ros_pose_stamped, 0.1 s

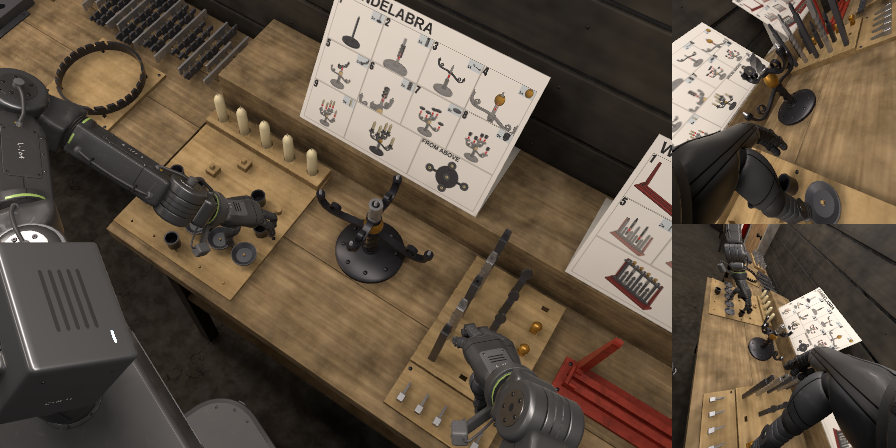R 471 -225 324, 0 0 -100, 44 90 0, 81, tips 13 -10 103, 18 89 104, 3 89 105, -11 90 102, -24 88 86. L 386 241 92, 1 0 -100, -96 29 -1, 67, tips 13 0 104, 20 -79 105, 5 -79 105, -8 -34 55, -18 -33 50. Base. Camera 188 -290 1190, 28 37 -89, 80 -59 1
right_pose: {position: {x: 0.4709, y: -0.2251, z: 0.3243}, orientation: {x: -0.226, y: -0.974, z: -0.001, w: 0.001}}
right_gripper: {position: 0.0806}
right_thumb: {thumb_x: 0.0125, thumb_y: -0.0103, thumb_z: 0.1033}
right_index: {index_x: 0.0177, index_y: 0.0890, index_z: 0.1043}
right_middle: {middle_x: 0.0033, middle_y: 0.0895, middle_z: 0.1053}
right_ring: {ring_x: -0.0105, ring_y: 0.0899, ring_z: 0.1022}
right_little: {little_x: -0.0237, little_y: 0.0879, little_z: 0.0858}
left_pose: {position: {x: 0.3863, y: 0.2410, z: 0.0921}, orientation: {x: -0.597, y: 0.802, z: -0.002, w: 0.001}}
left_gripper: {position: 0.0665}
left_thumb: {thumb_x: 0.0128, thumb_y: 0.0003, thumb_z: 0.1043}
left_index: {index_x: 0.0199, index_y: -0.0786, index_z: 0.1054}
left_middle: {middle_x: 0.0053, middle_y: -0.0789, middle_z: 0.1051}
left_ring: {ring_x: -0.0082, ring_y: -0.0335, ring_z: 0.0551}
left_little: {little_x: -0.0182, little_y: -0.0332, little_z: 0.0496}
base: {forward: 0.0000, left: 0.0000, turn_left: 0.000}

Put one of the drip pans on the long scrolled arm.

right_pose: {position: {x: 0.4711, y: -0.2251, z: 0.3242}, orientation: {x: -0.226, y: -0.974, z: -0.001, w: 0.001}}
left_pose: {position: {x: 0.3679, y: 0.2534, z: 0.0436}, orientation: {x: -0.600, y: 0.800, z: -0.001, w: 0.000}}
left_gripper: {position: 0.0670}
left_thumb: {thumb_x: 0.0128, thumb_y: 0.0006, thumb_z: 0.1042}
left_index: {index_x: 0.0199, index_y: -0.0789, index_z: 0.1053}
left_middle: {middle_x: 0.0053, middle_y: -0.0792, middle_z: 0.1051}
left_ring: {ring_x: -0.0082, ring_y: -0.0336, ring_z: 0.0546}
left_little: {little_x: -0.0181, little_y: -0.0334, little_z: 0.0492}
